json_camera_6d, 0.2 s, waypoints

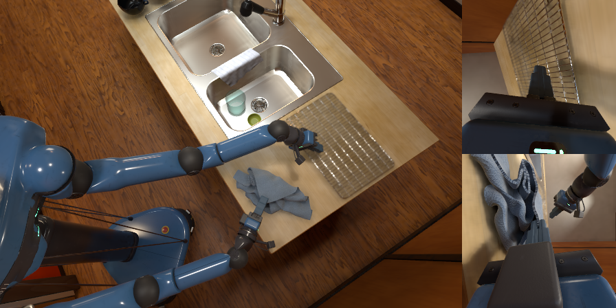R 120 171 1063, 45 -79 42, 0 -47 -88, 3. L 338 -22 1107, 79 25 56, -61 22 76, 0. Camera 2061, -8 -33 -94
{"right": {"position": [0.120, 0.171, 1.063], "rotation": [-0.895, -0.392, 0.213, -0.005, -0.469, -0.883], "gripper": 0.003}, "left": {"position": [0.338, -0.022, 1.107], "rotation": [-0.071, 0.943, -0.325, -0.608, 0.217, 0.763], "gripper": 0.000}}

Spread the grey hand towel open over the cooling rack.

{"right": {"position": [0.116, 0.170, 1.039], "rotation": [-0.893, -0.397, 0.211, 0.001, -0.471, -0.882], "gripper": 0.000}, "left": {"position": [0.338, -0.022, 1.107], "rotation": [-0.067, 0.943, -0.327, -0.611, 0.220, 0.761], "gripper": 0.000}}
